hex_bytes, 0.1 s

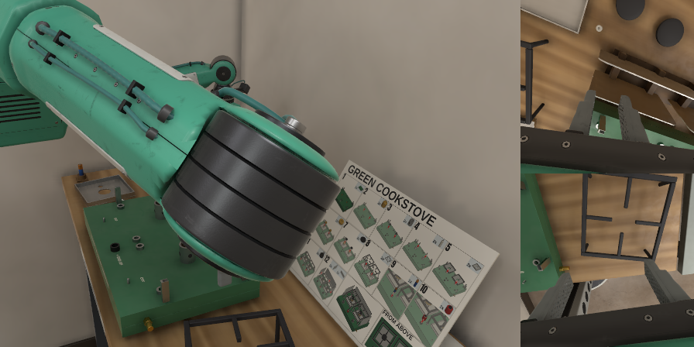R -66 465 658, 0 100 0, 48 0 -88, 90. L -95 524 1335, -1 100 -1, 63 0 -78, 30. Base. Camera 717, 1 42 91, 100 -3 0

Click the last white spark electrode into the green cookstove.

8008008008008008002E98D97AD8188098057BEBA9800800800
